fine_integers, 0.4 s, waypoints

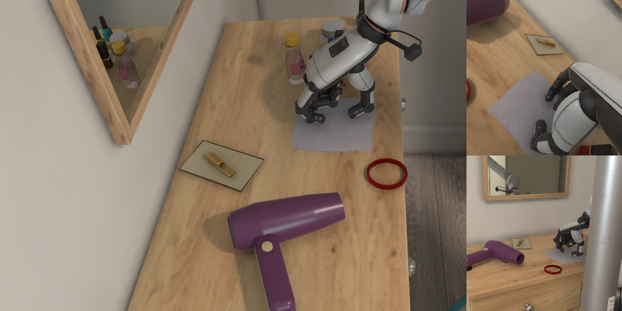R 527 -242 907, 0 0 -100, 97 24 0, 27, tips 23 33 155, 24 100 156, 9 62 105, -14 57 94, -31 56 85. Camera 456 592 1664, 25 -67 -70, -97 -18 -17
52742,-24219,90696,-19290,-24756,-2,2653,2312,3319,15479,2370,10008,15628,916,6195,10490,-1396,5718,9395,-3062,5560,8453

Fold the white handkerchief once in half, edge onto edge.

52739,-24228,89883,-19311,-24775,-5,2668,2297,3302,15478,2373,10013,15624,916,6222,10437,-1398,5716,9406,-3035,5571,8451
